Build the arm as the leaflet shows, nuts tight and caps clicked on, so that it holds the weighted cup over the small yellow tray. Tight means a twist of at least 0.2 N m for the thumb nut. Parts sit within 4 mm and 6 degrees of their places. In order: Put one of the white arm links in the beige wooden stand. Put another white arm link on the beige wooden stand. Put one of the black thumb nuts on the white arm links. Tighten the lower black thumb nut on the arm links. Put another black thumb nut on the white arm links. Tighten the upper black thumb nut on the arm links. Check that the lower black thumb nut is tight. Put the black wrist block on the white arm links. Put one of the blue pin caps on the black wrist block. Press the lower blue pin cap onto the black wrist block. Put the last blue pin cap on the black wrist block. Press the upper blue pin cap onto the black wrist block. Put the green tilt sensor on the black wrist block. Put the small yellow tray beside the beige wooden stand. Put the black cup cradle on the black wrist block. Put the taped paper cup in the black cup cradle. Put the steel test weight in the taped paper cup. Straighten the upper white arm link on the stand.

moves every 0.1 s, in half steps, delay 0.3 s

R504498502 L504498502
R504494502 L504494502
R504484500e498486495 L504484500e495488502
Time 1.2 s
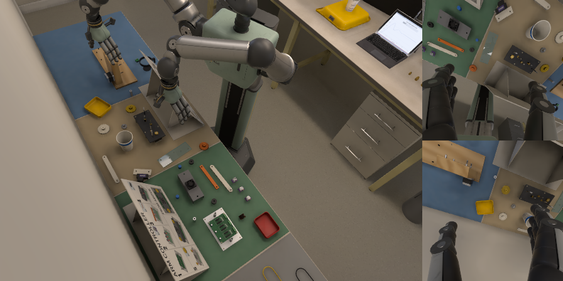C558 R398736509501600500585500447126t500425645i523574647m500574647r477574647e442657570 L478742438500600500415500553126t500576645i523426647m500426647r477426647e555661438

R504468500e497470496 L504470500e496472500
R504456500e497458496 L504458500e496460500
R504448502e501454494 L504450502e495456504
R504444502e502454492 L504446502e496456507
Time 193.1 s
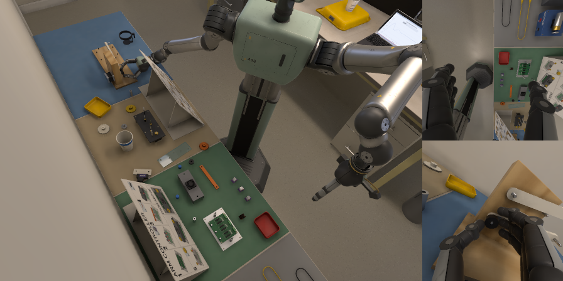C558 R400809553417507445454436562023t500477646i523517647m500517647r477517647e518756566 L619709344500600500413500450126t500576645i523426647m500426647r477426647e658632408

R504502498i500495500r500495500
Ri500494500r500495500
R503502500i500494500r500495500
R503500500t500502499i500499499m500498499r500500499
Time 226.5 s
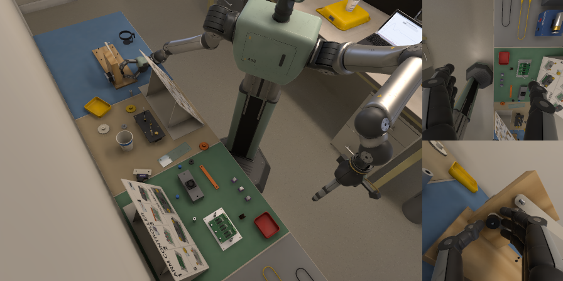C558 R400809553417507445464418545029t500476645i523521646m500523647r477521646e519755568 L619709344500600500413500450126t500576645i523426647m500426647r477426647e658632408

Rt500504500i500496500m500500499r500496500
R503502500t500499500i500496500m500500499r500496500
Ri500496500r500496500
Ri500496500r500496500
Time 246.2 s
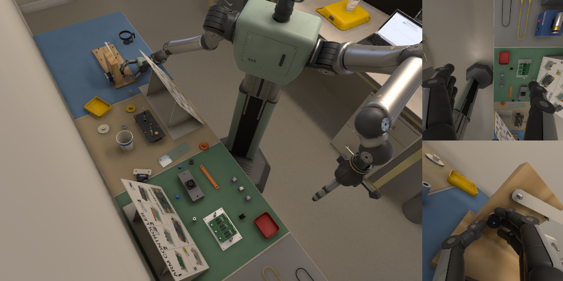C558 R400810552417507445457429556024t500480645i523511647m500522647r477514646e518756567 L619709344500600500413500450126t500576645i523426647m500426647r477426647e658632408

Rr500496500
Ri500498500r500496500
Rt500501500r500498501
Rt500509497i500496498m500495499r500498499
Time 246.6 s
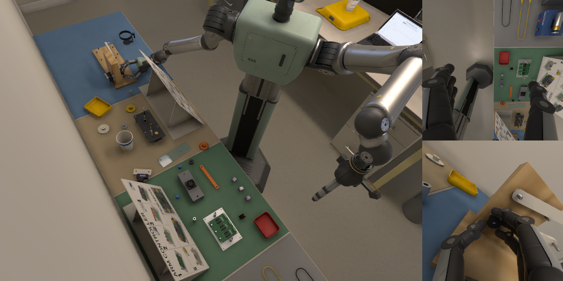C558 R400810552417507445457430556025t500479645i523506647m500522647r477509646e518756567 L619709344500600500413500450126t500576645i523426647m500426647r477426647e658632408

Rt500518493i500491496m500490497r500494496
Rt500525488i500487494m500486495r500489494
R502498501t500521489i500490495m500485495
Rt500520490m500483494r500493497
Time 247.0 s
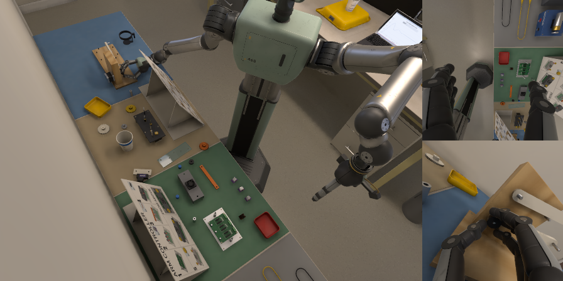C558 R400810552417507445457429556021t500483644i523503646m500522647r477506646e518756567 L619709344500600500413500450126t500576645i523426647m500426647r477426647e658632408

Rt500518491i500497499m500481494r500497499
R500494503494500498500
R500494503483502489500
R500494503473502482500
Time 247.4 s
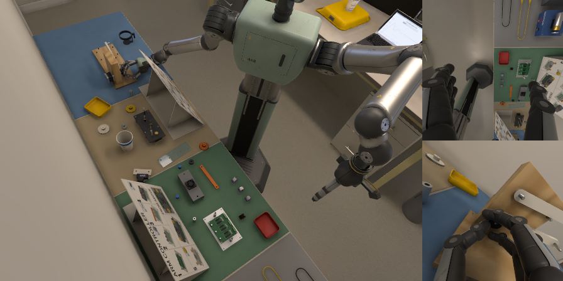C558 R400810552417507445457430556018t500487643i523492641m500523647r477496641e518756567 L619709344500600500413500450126t500576645i523426647m500426647r477426647e658632408

R500494503466502479500
R500494503467502480500
R500492503480502487500m500480494
hold
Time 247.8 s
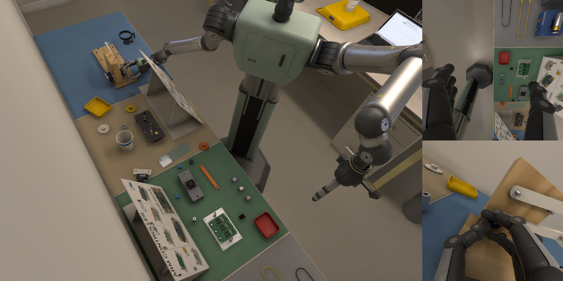C558 R400810552417507445453440564018t500487643i523491641m500523647r477495641e518757566 L619709344500600500413500450126t500576645i523426647m500426647r477426647e658632408

Rt500518491i500499500
Rm500482494
R503490502491500495500
R502490501471502482500
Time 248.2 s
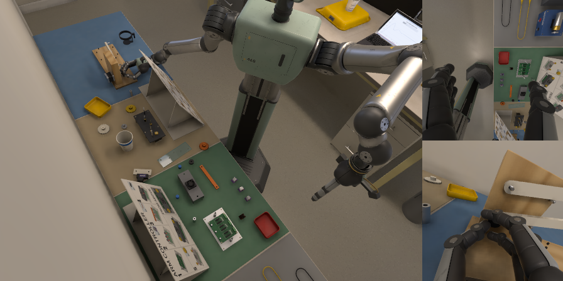C558 R400811552417507445448455573016t500487643i523490641m500521647r477495641e518758565 L619709344500600500413500450126t500576645i523426647m500426647r477426647e658632408

R502488501454504472500
R502486501446504466500
R500484503452504471500i500502500m500482493
R499484504473502486500t500517492i500503502
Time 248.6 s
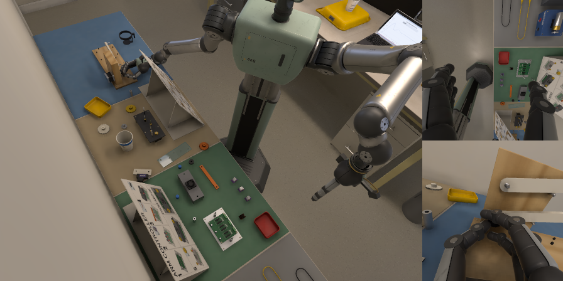C558 R400811552417508445446470578015t500488643i523489640m500521647r477495641e518758564 L618709344500600499413500450126t500576645i523426647m500426647r477426647e658632408

Rt500518490i500504502m500486495
Rt500517491
hold
R498480506494500498500
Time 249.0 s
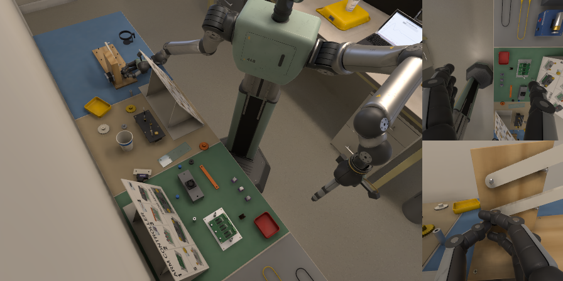C558 R401811551417508445445502583012t500489642i523486638m500519646r477495641e517760562 L618709344500600500413500450126t500576645i523426647m500426647r477426647e658632408

R498480506480502490500
R497480508469504484500
R495478509465504480500
R495478509469504484500
